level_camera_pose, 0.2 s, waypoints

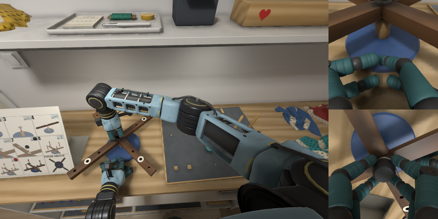R -207 511 342, 0 100 0, 39 0 -92, 21, tips 19 -17 131, 19 20 131, -19 18 131, -19 -13 131. L -199 591 260, -6 40 92, 100 0 6, 0, tips 1 -1 132, 19 -13 105, -19 -13 106, -19 13 105. Base. Head -24 46. Camera 624, 0 72 70, 100 0 0
R448628335500600500539500408021t500500500i500500500m500500500r500500500 L450648315494540592600500506000t500500500i500500500m500500500r500500500 B500500500 E500500

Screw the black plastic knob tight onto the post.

R448628335500600500475500403013t500506498i500493498m500491498r500505498 L450649315494540591600500506000t497502499
